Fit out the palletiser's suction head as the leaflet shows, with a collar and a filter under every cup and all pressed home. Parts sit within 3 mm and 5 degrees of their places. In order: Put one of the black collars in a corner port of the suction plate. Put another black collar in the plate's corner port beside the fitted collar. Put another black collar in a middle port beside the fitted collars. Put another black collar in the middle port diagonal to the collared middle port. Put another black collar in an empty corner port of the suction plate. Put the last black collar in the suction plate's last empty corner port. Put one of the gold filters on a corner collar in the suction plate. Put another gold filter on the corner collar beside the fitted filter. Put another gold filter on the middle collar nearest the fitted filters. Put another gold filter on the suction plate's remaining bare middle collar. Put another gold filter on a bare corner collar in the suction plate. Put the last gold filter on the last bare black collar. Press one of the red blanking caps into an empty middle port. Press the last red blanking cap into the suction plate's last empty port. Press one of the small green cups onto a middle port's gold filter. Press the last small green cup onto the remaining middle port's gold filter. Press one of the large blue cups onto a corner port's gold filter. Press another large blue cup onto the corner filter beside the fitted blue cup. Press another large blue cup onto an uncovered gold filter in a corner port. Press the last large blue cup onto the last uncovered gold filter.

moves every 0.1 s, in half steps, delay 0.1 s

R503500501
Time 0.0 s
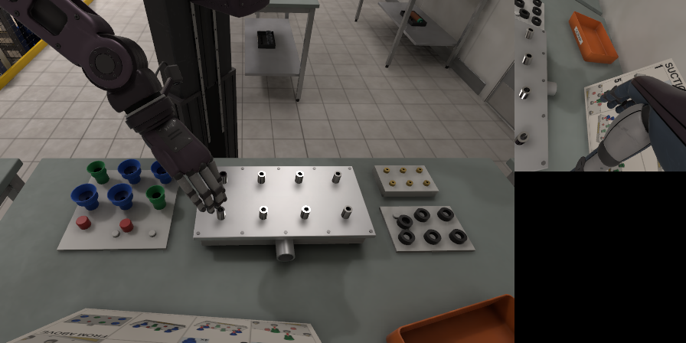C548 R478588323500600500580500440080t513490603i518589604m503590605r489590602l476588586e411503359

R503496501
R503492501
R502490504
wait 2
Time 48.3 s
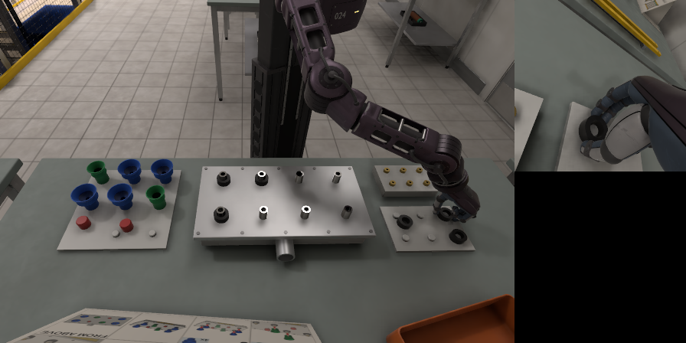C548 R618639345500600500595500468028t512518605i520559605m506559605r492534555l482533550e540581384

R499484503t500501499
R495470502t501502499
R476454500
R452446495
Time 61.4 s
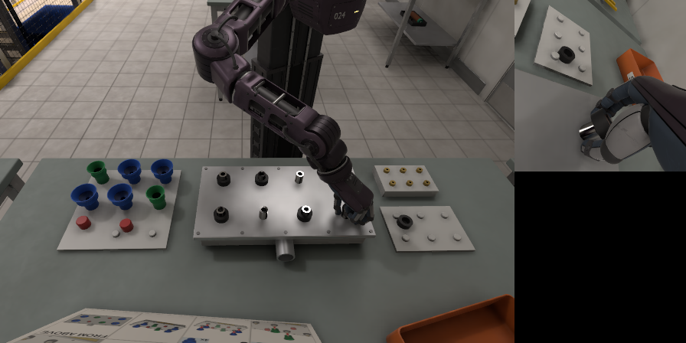C548 R552626335500600493588497452030t512518605i519561606m506561605r492534555l482533550e482566389

R498500505506500499500
R500500504506500499500
R500498504506500499500
R500498504
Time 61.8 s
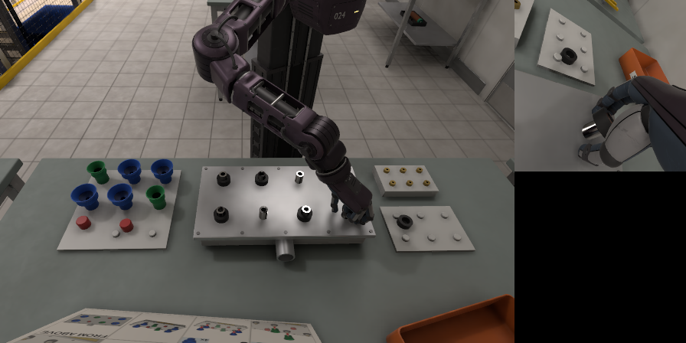C548 R552626336500600497588498452036t513514605i519563606m506563605r492534555l482533550e483566389

R500496504504500500500
R499492503t500501500
R501488502t500502500
R501486502
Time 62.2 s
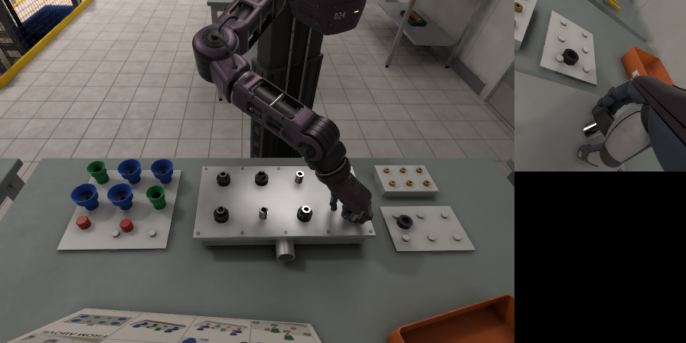C548 R552626336500600500588500452036t513514605i519563606m506563605r492534555l482533550e483566389

R501486502
R501486502
R501486502t499500500
hold
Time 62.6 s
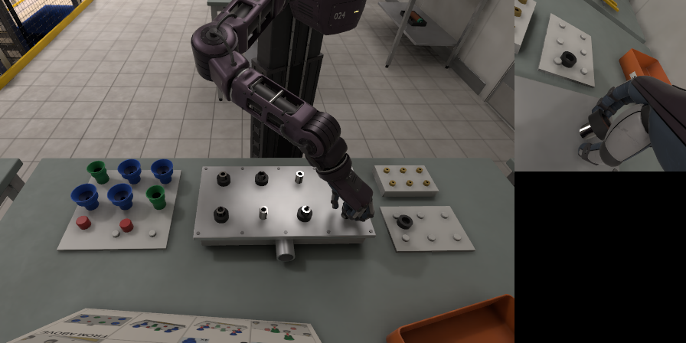C548 R551623336500600500588500452035t513515605i519563606m506563605r492534555l482533550e482565389

hold
hold
R503478503t500498500i500503500m499503500
R508460503500498500500
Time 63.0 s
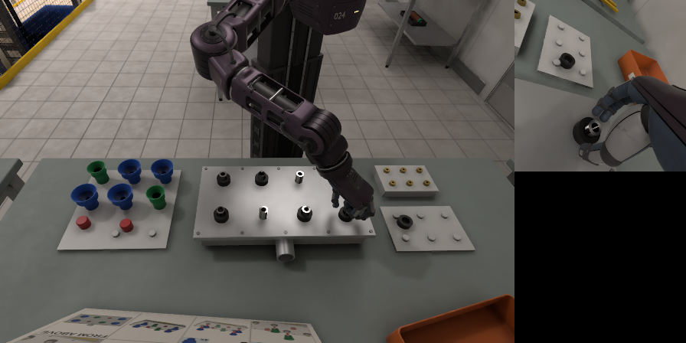C548 R552622336500600500588500452036t512515605i519563606m506564605r492534555l482533550e482565389

R526452504500492500500m500502500
R546464506500486500500
R577490505500476500500e553510472
R598518504500470500500e575522467
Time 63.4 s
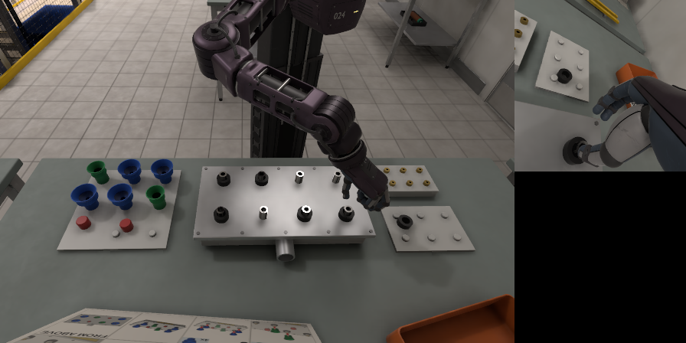C548 R559615337500600500592500460039t512514605i520565606m506566605r492534555l482533550e486564386

R611540508500466500500
R609554508500466500500
R603560509500468500500
R594562509497470499500
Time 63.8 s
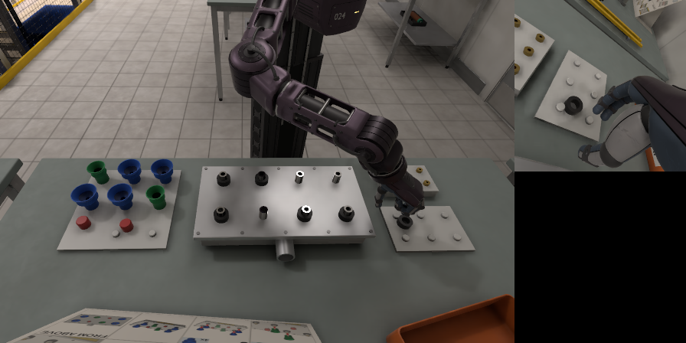C548 R580625337500600501598500481039t512513605i520565606m506566605r492534555l482533550e506571380

R574552509497478499500
R551540506498484501500
R526520504
hold
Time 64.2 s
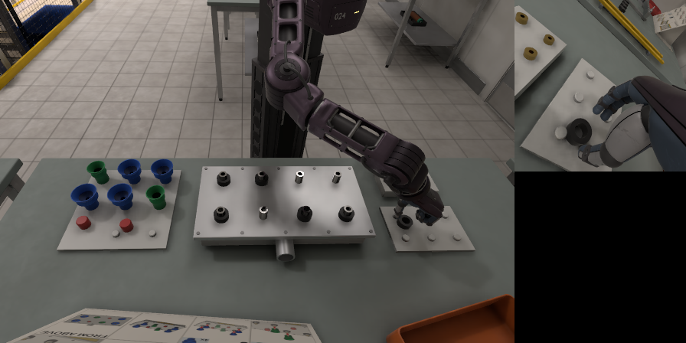C548 R591633338500600500600500494039t512513605i520565606m506566605r492534555l482533550e519576380

hold
R499498503499500498500
hold
hold
